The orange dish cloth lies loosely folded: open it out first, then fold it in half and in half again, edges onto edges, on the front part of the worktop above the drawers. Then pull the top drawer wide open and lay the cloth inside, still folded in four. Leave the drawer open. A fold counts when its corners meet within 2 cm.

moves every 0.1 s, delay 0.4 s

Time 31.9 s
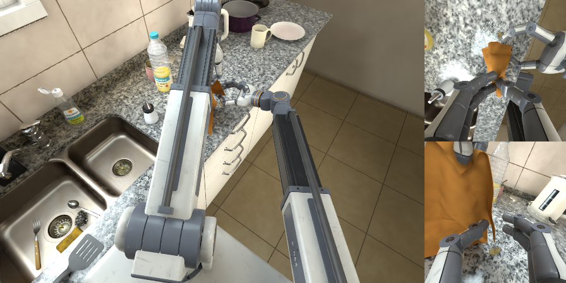C555 R510654418419526553544465583019t500482646i512518647m488518647e557634360 L497632408500600500589500455000t500509647i512496648m488496648e494577383

Rt500506500i500495500m500495500
Ri500495500m500495500
Rt500506500i500495500m500495500
Ri500494500m500494500
Ri500494500m500494500
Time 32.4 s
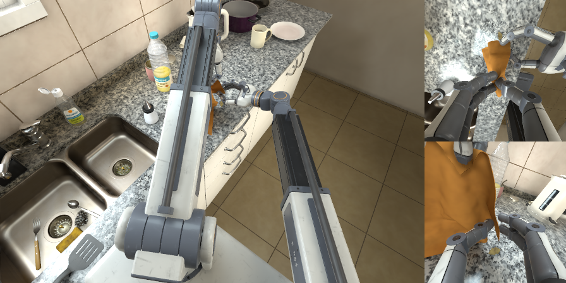C555 R510654418419526553544465583003t500491646i512511647m488511647e557634360 L497632408500600500589500455000t500509647i512496648m488496648e494577383

Rt500504499i500493499m500493499
Rt500506497i500495498m500496498
Rt500508496i500494497m500495497
hold
hold
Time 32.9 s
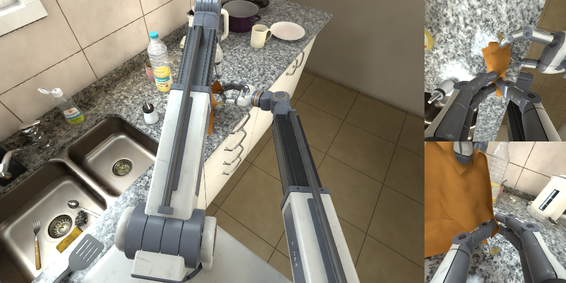C555 R510654418419526553544465583000t500494647i512507648m488506648e557634360 L497632408500600500589500455000t500509647i512496648m488496648e494577383

Rt500507497
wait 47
R499497499501500499500 L499497498
R498495498502500497500 L497496497500502500500
R496490497505499494500 L495494495500505500500
R494486497508498492500 L492491494500508500500
R492482497510498489500 L490489492500510500500
R491480496512498487500 L488488491500511500500
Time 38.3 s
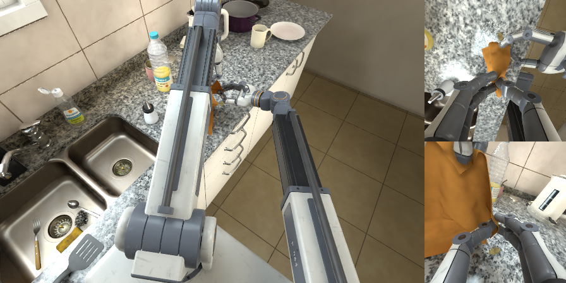C555 R509653418420527553543464583000t500495647i512506648m488506647e556633360 L497632408500600500589500455000t500509647i512496648m488496648e494577383

R490478495512498486500 L487487491500511500500
R490478496512498486500 L487487491500512500500
R490478497512498486500 L487488492500512500500
R489479498513497486500 L486489493500512500500
R489479499513497487500 L486489494500512501500
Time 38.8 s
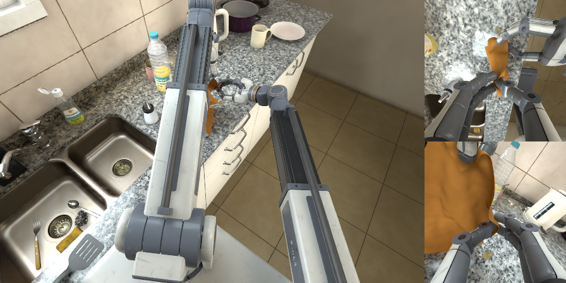C555 R506646417423532556533445577000t500495647i512506648m488506647e551623357 L492628405500600500581500442000t500509647i512496648m488496648e489573380

R488478500513497487500 L485489495500513501500
R485476501513496487500 L483489497501514502500
R484475503513496488500 L481490498501514502500
R483475505513495488500 L481490499501515503500
R483476506513495488500 L480491499501515503500
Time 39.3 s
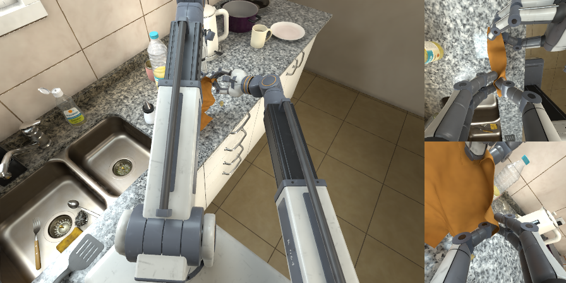C555 R501636416429537560514424564000t500495647i512506648m488506647e544612354 L485622402500600500567500426000t500509647i512496648m488496648e484569378

R482475507513495488500 L480492500501515503500
R481476507513495488500 L479492501501514503500
R482477508514495488500 L479493503501514503500
R481481509513496489500 L479493505502515503500
R476486514509500494500 L474495511503514505500
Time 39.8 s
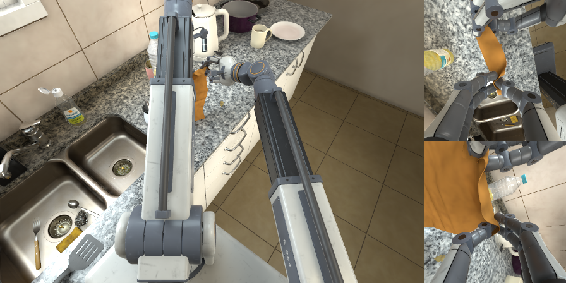C555 R493625419432538563492411545000t500495647i512506648m488506647e535602356 L475618402496600502546504411000t500509647i512496648m488496648e478566377

R471491518505504499500 L468496517503513507500
R474495518503505501500 L471498516503510506500
R483498513502504501500 L479499512502506505500
R493499507501503501500 L490499505501503503500
hold
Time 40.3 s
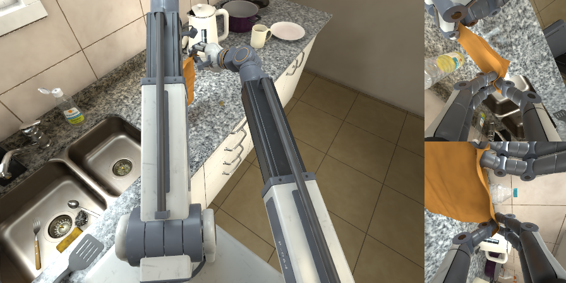C555 R483616424434537566475407527000t500495647i512506648m488506647e527596359 L465616405492600506525508403000t500508647i512495648m488496648e472565378

hold
hold
hold
hold
L500499497
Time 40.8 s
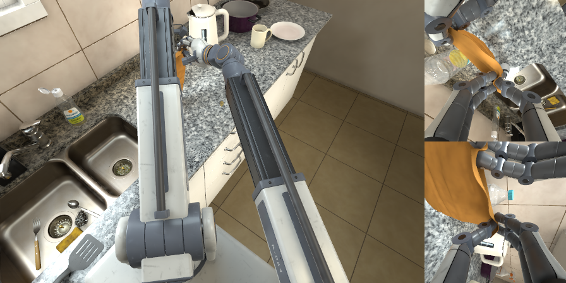C554 R471621439437534570477406526000t500495647i512506648m488506647e514602372 L452621421487599510514512402000t500508647i512494648m488496648e464570391

hold
R503498500
hold
hold
hold
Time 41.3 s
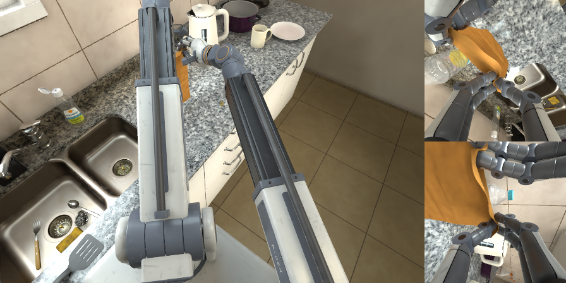C555 R474616430438534570477406526000t500495647i512506648m488506647e518597362 L456616411486599510513512402000t500508647i512494648m488496648e468565381

hold
hold
hold
hold
hold
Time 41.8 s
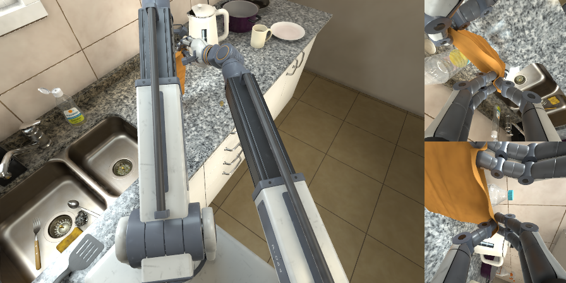C555 R474616430438534570477406526000t500495647i512506648m488506647e518597362 L456616411486599510513512402000t500508647i512494648m488496648e468565381

hold
hold
hold
hold
hold
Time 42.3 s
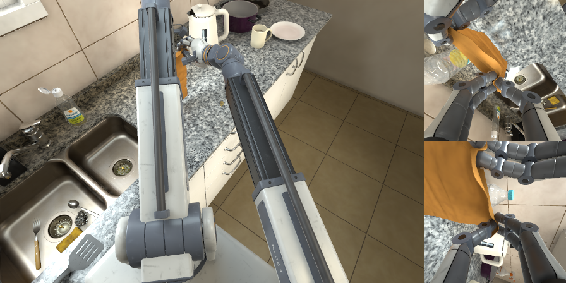C555 R474616430438534570477406526000t500495647i512506648m488506647e518597362 L456616411486599510513512402000t500508647i512494648m488496648e468565381

hold
hold
hold
hold
hold
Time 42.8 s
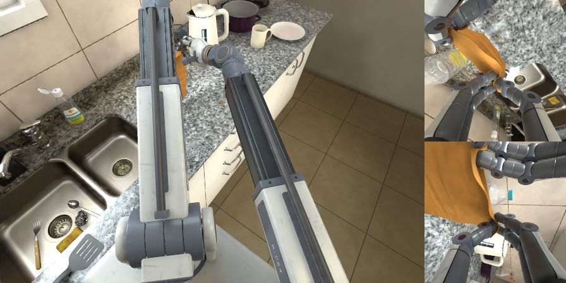C555 R474616430438534570477406526000t500495647i512506648m488506647e518597362 L456616411486599510513512402000t500508647i512494648m488496648e468565381

hold
hold
hold
hold
R505505497499500500500 L503506495
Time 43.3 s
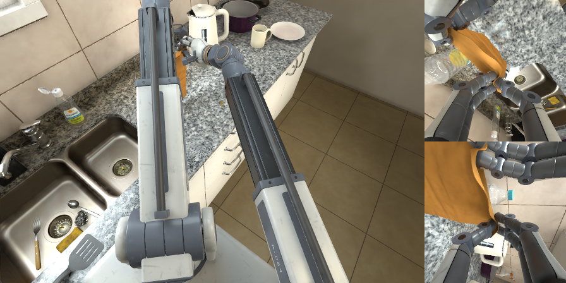C555 R474616430438534570477406526000t500495647i512506648m488506647e518597362 L456616411486599510513512402000t500508647i512494648m488496648e468565381

R508514495498499498500 L506515492499499499500
R513526490496498496500 L512527488499499498500
R517535487494497495500 L517536485498500498500
R522540483493497495500 L523541481498500498500
R526541481494496494500 L526541479498500498500
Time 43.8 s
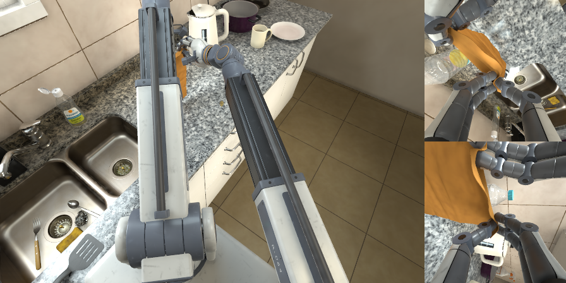C555 R475617429437535570476406526000t500495647i512506648m488506647e519599361 L457617411487599510514512402000t500508647i512494648m488496648e468567380

R529540479494495494500 L528540477
R529539479493494493500 L529540476499499498500
R530539479493495493500 L529540476499499498500
R529539479493495493500 L529539477499500498500
R529536479494495494500 L529536477498500498500
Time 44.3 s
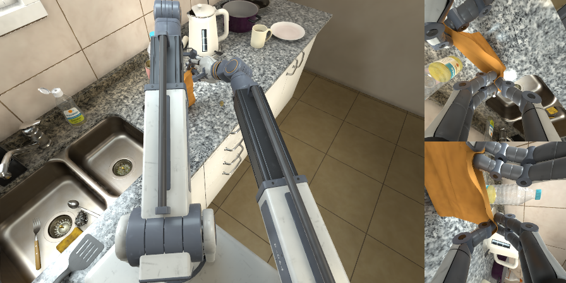C554 R479638432437546563467411532000t500495647i512506648m488506647e521611369 L461639414490599508514509401000t500508647i512495648m488496648e470585384

R528533480494496494500 L528533477498500497500
R528529481495497495500 L527529478498500497500
R526526481495498495500 L525526479498499497500
R526523481495498495500 L525524480497499496500
R525522482496498495500 L524522480497500496500
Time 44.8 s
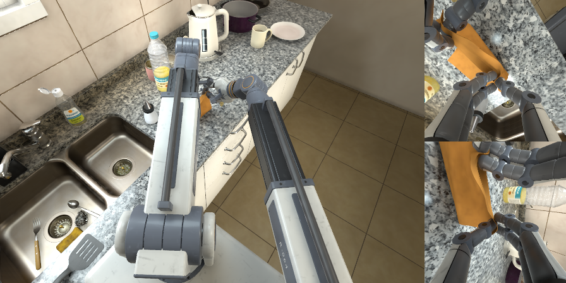C555 R498655412438560551454420537000t500495647i512506648m488506647e538618355 L480655393493600505514506401000t500508647i512495648m488496648e485599363

R522519484496499496500 L521519482497500497500
R519514486497499497500 L518516485498500497500
R514509489 L513513489
R511507492499500499500 L510512491501500499500
R509505493 L508510492
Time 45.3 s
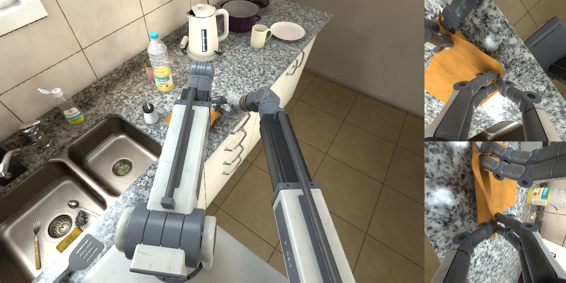C555 R509667404441568544446426540000t500495647i512506648m488506647e545623351 L492667385498600502515502401000t500508647i512495648m488496648e490607358

R509504494 L507509492502499500500
L504505494
hold
hold
hold
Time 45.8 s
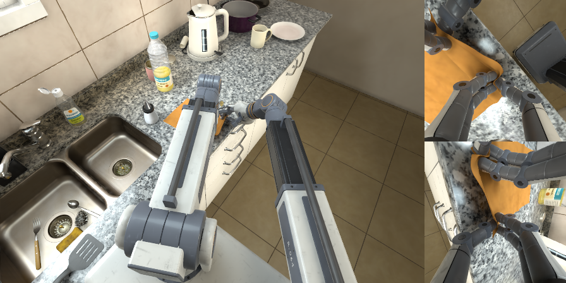C555 R515672399443571542443429542000t500495647i512506648m488506647e550626348 L499675380500600501514501401000t500508647i512495648m488496648e495613353

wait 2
Lt500497498i500503498m500503498
Lt500507499i500492499m500491499
Lt500519499i500480499m500480499
Lt500522499i500480499m500480499
Lt500520500i500482500m500481500
Lt500514500
Lt500509500i500495500
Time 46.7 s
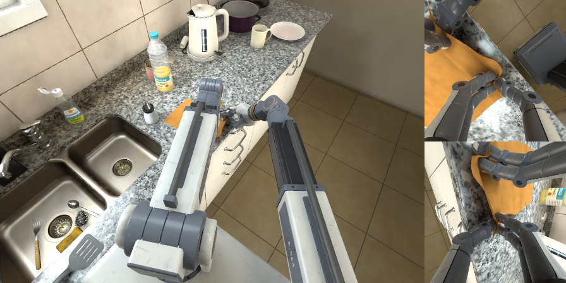C555 R516673398443571542443429542000t500495647i512506648m488506647e550627348 L499676379500600503515503401002t500511646i512491647m488493647e495613352

hold
Li500502500m500501500
Lt500496499i500504499m500503499
Lt500495500
Lm500502500
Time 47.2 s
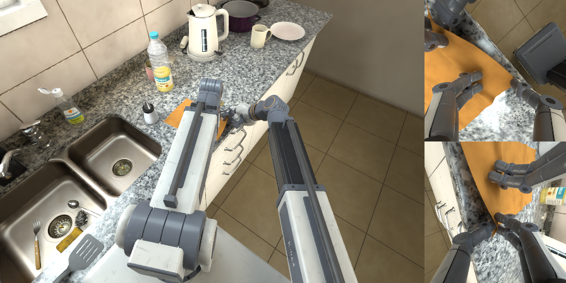C555 R516673398443571542443429542000t500495647i512506648m488506647e550627347 L499676379500600502515502401047t500535645i512471647m488471647e495613352

Lt500497500
Lt500498500i500502500m500502500
Li500501500
Lm500501500
hold
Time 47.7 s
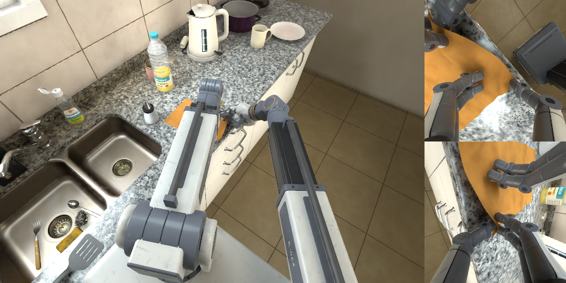C555 R516673398443571542443429542000t500495647i512506648m488506647e550627347 L499676379500600502515502401039t500531645i512475646m488475646e495613352

Rt500505498i500495498m500496499 L500496499
Rt500498498i500501498m500502499 L501490499
Rt500489499i500509499m500509499 L501485500t500500501i500495501m500496501
Rt500486499i500511499m500512499 L501482500
R502496497i500510500m500511500 L497481502i500500501m500501500
R507491494m500506500 L490480506t500497499i500504499m500504499
R510487492500501500500t500495500i500505500m500505500 L485482511500501500500t500497500i500503500m500503500
R510486492498503499500t500495500i500505500m500505500 L483485513500502500500t500495500i500505500m500504500
